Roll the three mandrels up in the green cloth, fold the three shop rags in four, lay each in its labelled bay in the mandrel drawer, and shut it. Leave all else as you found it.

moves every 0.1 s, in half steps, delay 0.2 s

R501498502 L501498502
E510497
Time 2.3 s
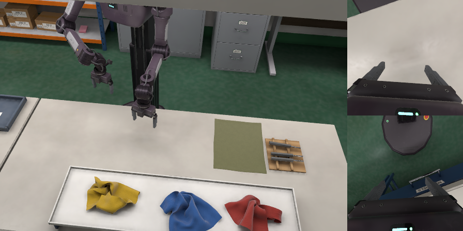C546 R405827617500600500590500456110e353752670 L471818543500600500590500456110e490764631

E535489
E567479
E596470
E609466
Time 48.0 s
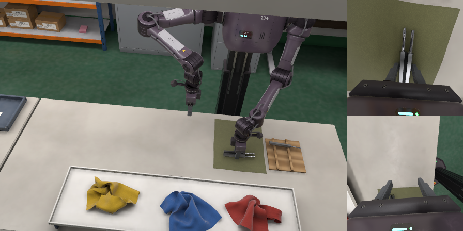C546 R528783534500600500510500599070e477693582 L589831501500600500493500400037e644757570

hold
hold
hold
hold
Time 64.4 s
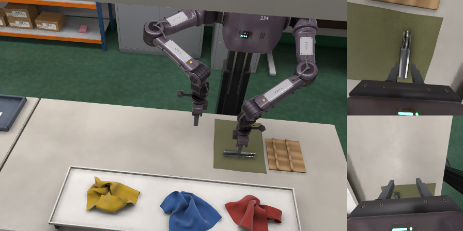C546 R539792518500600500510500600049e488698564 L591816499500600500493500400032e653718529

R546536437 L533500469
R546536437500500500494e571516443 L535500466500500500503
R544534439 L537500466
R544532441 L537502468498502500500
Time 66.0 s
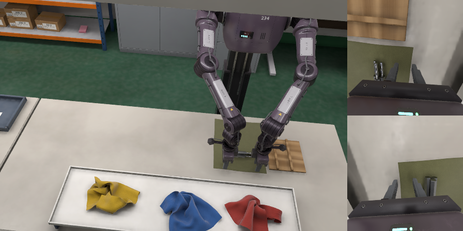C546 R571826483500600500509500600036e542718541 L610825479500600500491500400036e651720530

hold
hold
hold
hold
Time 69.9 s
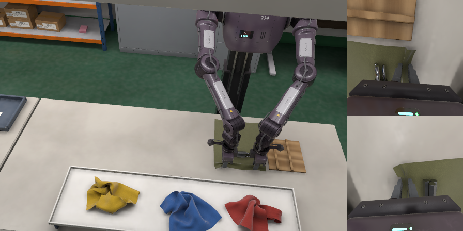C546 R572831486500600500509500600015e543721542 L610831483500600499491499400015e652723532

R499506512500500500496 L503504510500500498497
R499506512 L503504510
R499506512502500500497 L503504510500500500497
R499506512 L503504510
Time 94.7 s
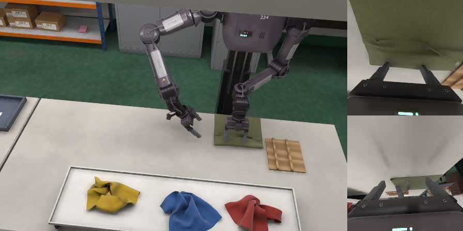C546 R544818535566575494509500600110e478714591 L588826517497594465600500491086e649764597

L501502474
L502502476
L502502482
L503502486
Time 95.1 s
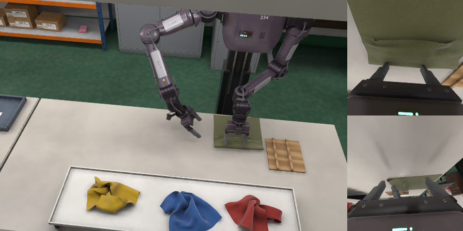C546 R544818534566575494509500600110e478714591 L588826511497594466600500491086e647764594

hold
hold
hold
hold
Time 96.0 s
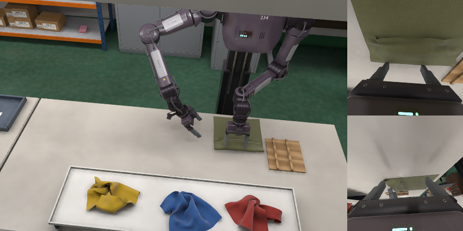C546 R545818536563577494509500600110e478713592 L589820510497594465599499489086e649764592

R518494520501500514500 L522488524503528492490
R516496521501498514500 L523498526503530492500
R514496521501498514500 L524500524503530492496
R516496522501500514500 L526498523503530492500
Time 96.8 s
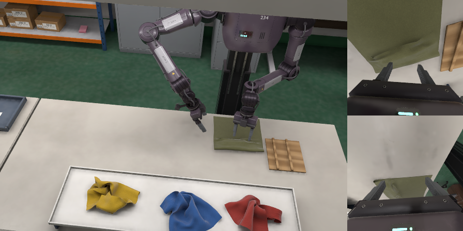C546 R552816545545589496509500600110e478713592 L598816520495596471585489449068e665764595

R528502519500500516480e510510477 L527496525503530492496
R530504521502500516500 L527498525503530492500
R530504521501500514471 L525498526503530492496
R530506521501500514500 L524496524503528492500
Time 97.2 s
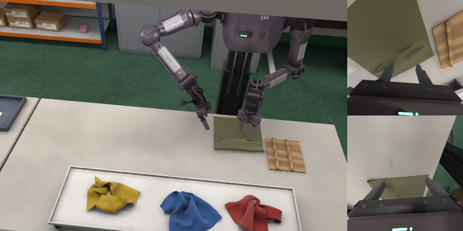C546 R557817548536593497509500600109e480715588 L603815524496597474572485433059e672764598

R532506521501500514483 L526498523503528492496
R532506521501500514500 L524498524501530492500
R530506519501500514491 L525500528503530492496
R530504519501500514500 L524504536505530491500
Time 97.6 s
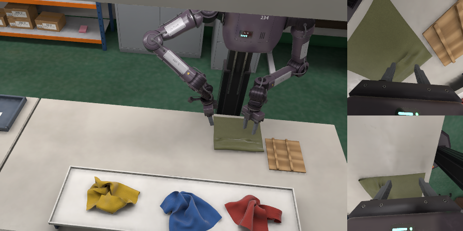C546 R563818553526596498509500600071e484720582 L608815529497597477554483418051e677762602

R530502519501500514490 L520508544507530493497
R530504521501500514500 L515508551510528495500
R528506521500500516491 L514508555512528497496
R528506521502500516500 L514510557512528497500
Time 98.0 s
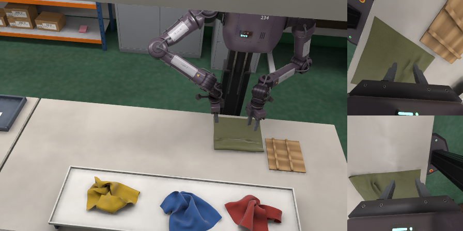C546 R571820557515599499509500600052e491726575 L613816539498599484530485406044e681761608

R528504521501500514491 L512512557512528495496
R526506518501498514500 L514512555512530495500
R521512514501498514500 L516514557512530497497
R515522513501500508500 L513518551510526497500
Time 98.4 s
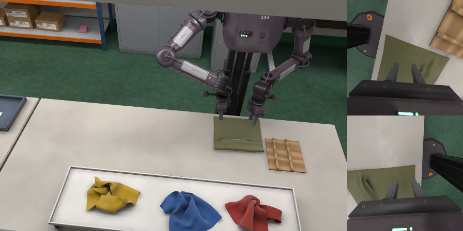C546 R576821561504600500509500600033e502733568 L616819551498600493508493401036e683759616

R509530511 L508526541508522497500
R505528506e508506499 L503534526506514497500
R502520502 L501536510
R500510500 L500524500
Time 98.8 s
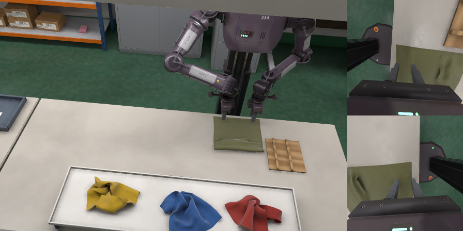C546 R579826563500600500509500600033e507736566 L618823560499600499492499400033e683757621

hold
hold
hold
hold
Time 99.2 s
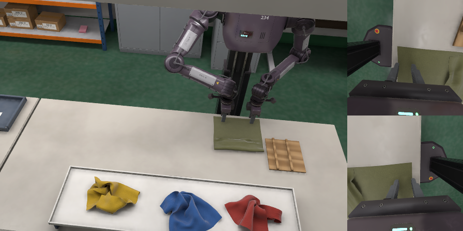C546 R579828563500600500508500600033e507736567 L618828560500600500491500400033e682757622

hold
hold
L498500502
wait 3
R500502502 L500502500
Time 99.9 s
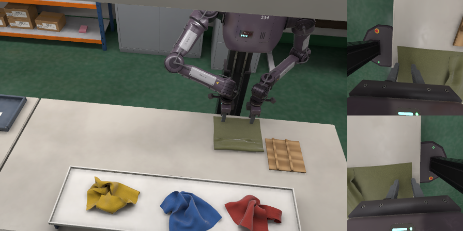C546 R579828563500600500509500600033e507736567 L618828560500600500491500400033e682757621

R500504502 L500506500
R500508502 L500510500
R500510502 L500512500
R502508502 L500510502
R502506502 L500506502
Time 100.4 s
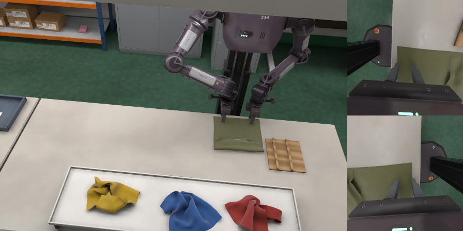C546 R579830563500600500508500600033e507737567 L618830559500600500491500400033e681758621

hold
hold
R500502502500500500495 L500502502498500500496
hold
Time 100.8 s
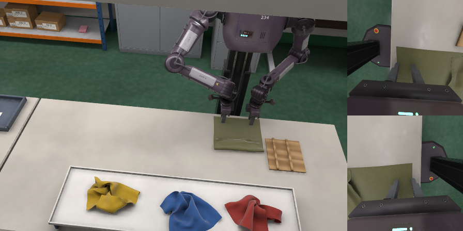C546 R579831563500600500508500600033e507737567 L618831559500600500491500400033e681758621

L500502502500500500500
L500502502500500500506
hold
hold
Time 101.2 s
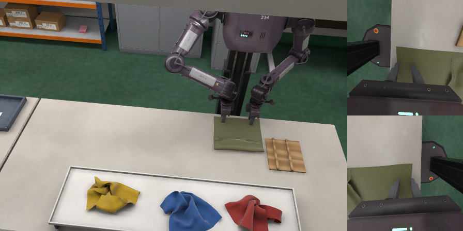C546 R579831563500600500508500600028e507737567 L618831560500600499491499400029e681758621

R500502500500500500496 L502502500500500500495
L502504498
R498502498500500500495 L500504496500500500490
R498502496 L502502496
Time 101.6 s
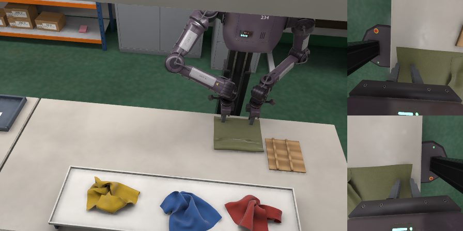C546 R579831563500600500508500600020e507737567 L618831559500600500491500400029e681758621

R497502494500502502496 L502502496498500500490
R499502494
R500502496498500500495 L500502498500500500497
R500502496 L500502496
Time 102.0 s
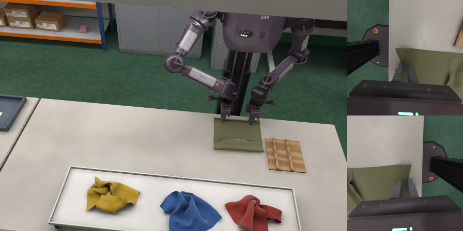C546 R579831562500600501509499600016e508737566 L618831558500600499491499400015e681758621

R498502496500500500497 L500502496500500500497
R498502496 L502502496
R500502496500500500497 L502502496500500500497
R500502496 L500502496
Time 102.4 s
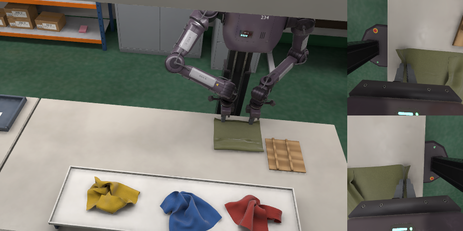C546 R579831561500600500509500600007e508737566 L617831557500600500491500400008e679758621

R500502496 L500502496
R499502494 L502502496
hold
hold
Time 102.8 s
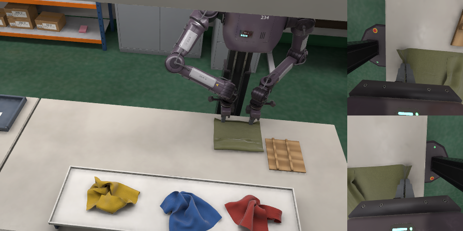C546 R579831560500600500509500600003e508736566 L617831556499600500491500400003e678759621

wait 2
R498494496 L502494498
R497484490 L501484494
R499470486 L501472488
R499462486 L501462486
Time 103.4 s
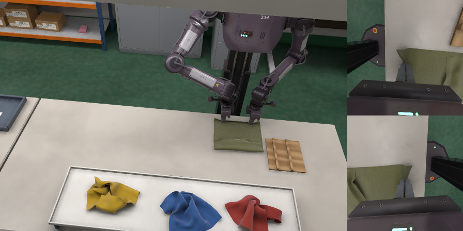C546 R578829558500600500509500600002e507736566 L617829555500600500491500400003e678759620

R497460486 L499460486
R496462484 L499462486
R498464480e501472474 L500462482
R498466478e505462465 L500462478
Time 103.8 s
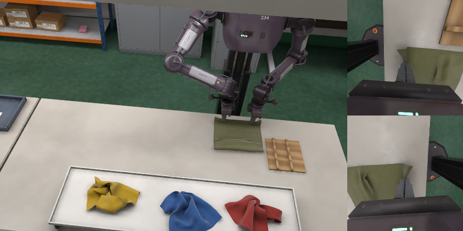C546 R578822555500600500509500600002e506733564 L617822552499600500491500400003e678759619

R498468476e505460465 L498466476
R497470474e505460469 L497470474
R497474472e505460471 L499474470
R499476468e507460471 L499474468
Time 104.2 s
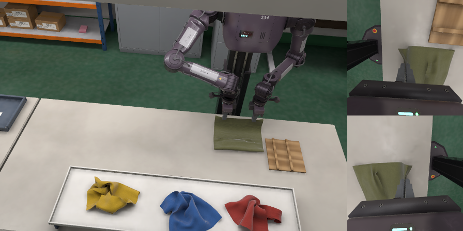C546 R577814550500600500509500600002e507724556 L617814547499600500491500400003e674761616

R499476466e507460473 L499476468
R499476466e508460475 L499478466
R498478464e506466481 L499480466e485506467
R496480464e506468483 L499480466e484504465
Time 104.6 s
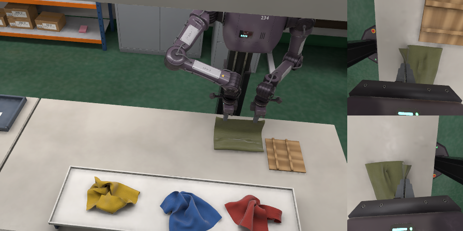C546 R577809542500600500509500600002e508715551 L616809539499600500491500400003e669763611

R496482464502500500500e508466483 L498482464e475506468
R496486464e511476485 L498488464502500500500e469506467
R496492462504500500500 L498492462504500500500
R496496460506500499500 L496494462506500499500
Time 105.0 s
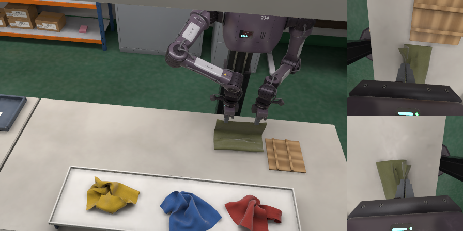C546 R576805534500600501509499600002e510709547 L616805531499600500491500400003e665764604

R498498460506500499500 L496496462
R498498462504500502500 L496498462504500500500
R496500462504500502500 L498502462506500497500
R496504462504500500500 L498504462504500500500
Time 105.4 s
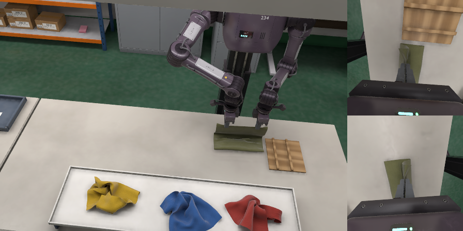C546 R576805524500600506509494599002e513708546 L615804521500600505491505401003e658765596

R496506462504500500500 L496506462504500500500
R494508464504500500500 L497510466504500500500
R497514466506500499500 L499514468504500500500
R499518468506500499500 L499518468506500499500
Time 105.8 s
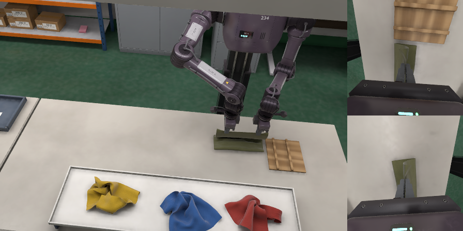C546 R574806515501600509509490599002e517708544 L614806512500600509491509401003e653764588

R497520470506500499500 L499518468506500499500
R495522470506500499500 L499520470506500499500
R495524472504500500500 L499522472504500500500
R497524474504500500500 L499522474504500500500
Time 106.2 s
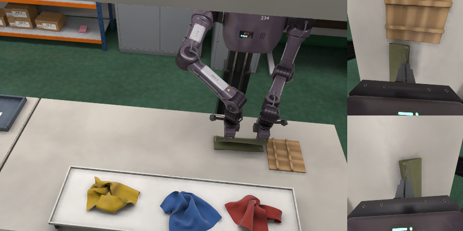C546 R574810508501599514509486599002e524710541 L613810506501599513491513401003e648762581

R498526478504500502500 L499526474504500500500
R496532478504500502500 L500532476504500500500
R496536480504500500500 L500536478504500500500
R498534484 L500536482
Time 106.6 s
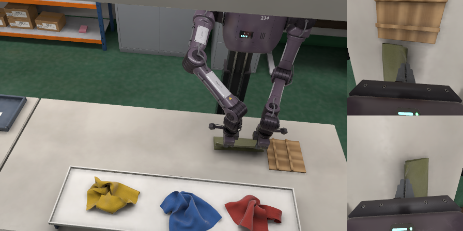C546 R573816502501598518508482598002e533713540 L613816499501598517491517402003e645759574

R499528490502500500500 L501528488502500498500
R499520494 L501520494
R500508498
R498500502
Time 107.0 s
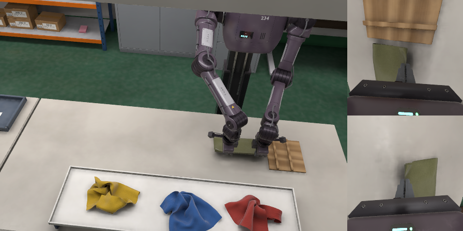C546 R573824498502598521508479597002e542717540 L612823495502598520491520403003e643757569

hold
hold
R498498502 L500500500
R498500500 L500502496
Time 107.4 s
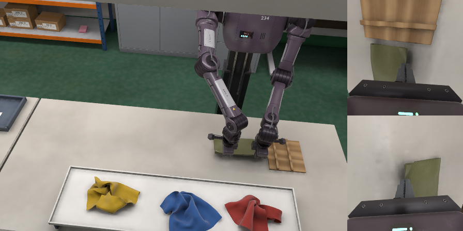C546 R573825498502598521508479597002e543718540 L612824495502598520491520402003e643757569

R500502498 L501500492
R499502494 L501500492
R499502494500500502500 L499502492
R498502496 L499504490
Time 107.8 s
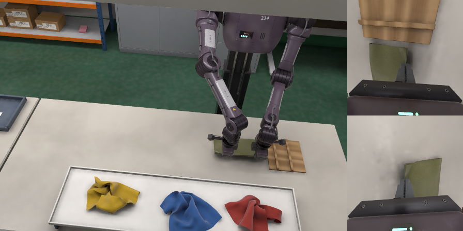C546 R573825497502598521508479597002e546718541 L612824494502598520491520402003e643756567

R498504498e547510507 L501506494
R498506496e547510509 L500506496
R498504498e541510510 L500504496
R500500500e529510509 L500504498
